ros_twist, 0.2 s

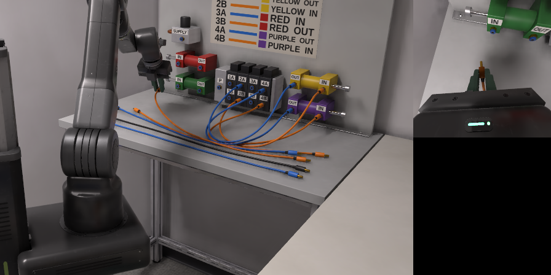R 427 573 74, 31 39 -87, 77 -63 -1, 12. Base. Camera -150 -1106 565, 39 85 -36, 91 -41 4

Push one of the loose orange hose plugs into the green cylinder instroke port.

twist: {linear: {x: 0.098, y: 0.063, z: -0.022}, angular: {x: -0.01, y: -0.02, z: -0.67}}
gripper: {position: 0.000}
cmd_vel: {linear: {x: 0.000, y: 0.000}, angular: {z: 0.00}}
